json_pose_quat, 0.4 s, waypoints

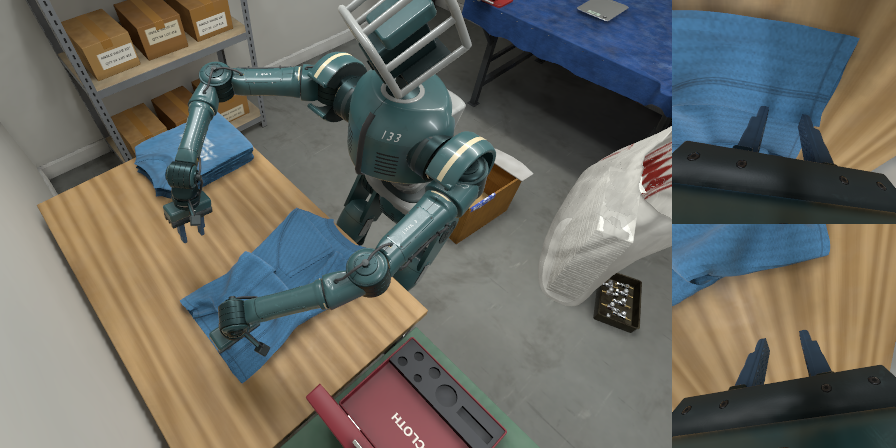R 553 -234 927, 18 1 -98, 98 -1 18, 40. L 618 55 834, 4 -24 -97, 100 0 4, 40. Base. Camera 700 539 1871, -40 -46 -80, -76 65 0
{"right": {"position": [0.553, -0.234, 0.927], "rotation": [0.058, 0.706, 0.702, 0.067], "gripper": 0.040}, "left": {"position": [0.618, 0.055, 0.834], "rotation": [0.097, 0.703, 0.701, -0.071], "gripper": 0.040}, "base": [0.000, 0.000, 0.000]}

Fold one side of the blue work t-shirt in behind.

{"right": {"position": [0.552, -0.242, 0.927], "rotation": [0.057, 0.707, 0.702, 0.066]}, "left": {"position": [0.618, 0.053, 0.819], "rotation": [0.099, 0.702, 0.701, -0.076]}}
